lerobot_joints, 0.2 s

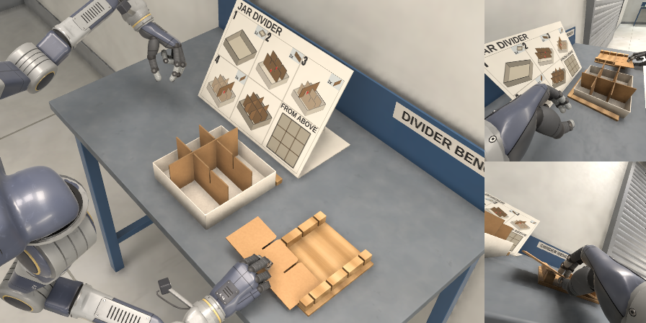R joints 79 -26 -21 95 101 -59 -106, 438 -303 35, 87 6 -49, 49 -17 85, 3, tips 15 38 124, 24 56 125, 6 56 125, -10 40 62, -21 39 56. L joints 29 69 -33 36 78 -96 -35, 605 230 156, -37 -38 -85, -73 69 1, 21, tips 15 -29 125, 24 -65 126, 7 -65 125, -10 -41 66, -21 -39 60. Torso joints 607. Base. Camera -67 -786 1074, 47 51 -72, 74 -68 0
{"right_j1.pos": 79.2, "right_j2.pos": -25.9, "right_j3.pos": -20.9, "right_j4.pos": 95.4, "right_j5.pos": 101.2, "right_j6.pos": -59.3, "right_j7.pos": -106.2, "right_grip.pos": 3, "right_thumb_x.pos": 15.4, "right_thumb_y.pos": 38.1, "right_thumb_z.pos": 124.1, "right_index_x.pos": 23.7, "right_index_y.pos": 55.7, "right_index_z.pos": 125.1, "right_middle_x.pos": 6.4, "right_middle_y.pos": 56.1, "right_middle_z.pos": 125.2, "right_ring_x.pos": -9.9, "right_ring_y.pos": 39.9, "right_ring_z.pos": 61.5, "right_little_x.pos": -20.6, "right_little_y.pos": 39.1, "right_little_z.pos": 55.6, "left_j1.pos": 29.1, "left_j2.pos": 69.4, "left_j3.pos": -33.0, "left_j4.pos": 36.1, "left_j5.pos": 78.3, "left_j6.pos": -96.0, "left_j7.pos": -35.4, "left_grip.pos": 22, "left_thumb_x.pos": 15.1, "left_thumb_y.pos": -28.8, "left_thumb_z.pos": 124.8, "left_index_x.pos": 23.7, "left_index_y.pos": -64.9, "left_index_z.pos": 125.8, "left_middle_x.pos": 6.5, "left_middle_y.pos": -64.9, "left_middle_z.pos": 125.2, "left_ring_x.pos": -9.7, "left_ring_y.pos": -40.6, "left_ring_z.pos": 65.6, "left_little_x.pos": -21.3, "left_little_y.pos": -39.5, "left_little_z.pos": 59.6, "t1.pos": 607.0, "forward.pos": 0.0, "left.pos": 0.0, "turn_left.pos": 0.0}

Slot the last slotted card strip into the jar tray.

{"right_j1.pos": 79.0, "right_j2.pos": -26.0, "right_j3.pos": -21.0, "right_j4.pos": 96.1, "right_j5.pos": 100.7, "right_j6.pos": -58.8, "right_j7.pos": -105.4, "right_grip.pos": 0, "right_thumb_x.pos": 15.5, "right_thumb_y.pos": 44.1, "right_thumb_z.pos": 122.1, "right_index_x.pos": 22.9, "right_index_y.pos": 51.9, "right_index_z.pos": 123.8, "right_middle_x.pos": 6.1, "right_middle_y.pos": 52.9, "right_middle_z.pos": 123.7, "right_ring_x.pos": -9.9, "right_ring_y.pos": 40.0, "right_ring_z.pos": 59.8, "right_little_x.pos": -20.3, "right_little_y.pos": 39.0, "right_little_z.pos": 54.6, "left_j1.pos": 29.1, "left_j2.pos": 69.5, "left_j3.pos": -33.0, "left_j4.pos": 36.0, "left_j5.pos": 78.3, "left_j6.pos": -96.0, "left_j7.pos": -35.4, "left_grip.pos": 22, "left_thumb_x.pos": 15.2, "left_thumb_y.pos": -28.7, "left_thumb_z.pos": 124.8, "left_index_x.pos": 23.7, "left_index_y.pos": -65.0, "left_index_z.pos": 125.8, "left_middle_x.pos": 6.5, "left_middle_y.pos": -65.0, "left_middle_z.pos": 125.2, "left_ring_x.pos": -9.7, "left_ring_y.pos": -40.8, "left_ring_z.pos": 65.2, "left_little_x.pos": -21.3, "left_little_y.pos": -39.5, "left_little_z.pos": 59.0, "t1.pos": 606.9, "forward.pos": 0.1, "left.pos": 0.0, "turn_left.pos": 0.0}
